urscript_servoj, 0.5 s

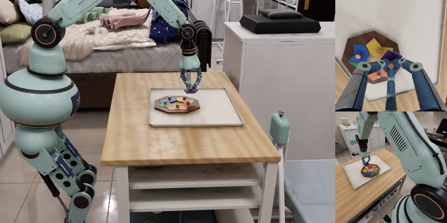R joints 0 40 89 4 38 43, 567 11 92, 10 4 -99, 69 -72 4, 9, tips 0 -13 146, 10 6 145, -11 6 145. Torso joints 275. Base. Camera 368 -1632 661, 5 92 -39, 100 -5 1
servoj([-0.0013, 0.6914, 1.5496, 0.0677, 0.6652, 0.7589])
rq_move(239)
set_thumb([0.000, -0.013, 0.146])
set_index([0.010, 0.006, 0.145])
set_middle([-0.011, 0.006, 0.145])
set_torso([0.275])
set_base([0.000, 0.000, 0.0000])

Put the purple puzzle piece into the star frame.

servoj([0.0227, 0.6201, 1.7401, 0.1034, 0.5554, 0.6557])
rq_move(255)
set_thumb([0.000, -0.001, 0.140])
set_index([-0.003, -0.003, 0.136])
set_middle([0.003, -0.002, 0.137])
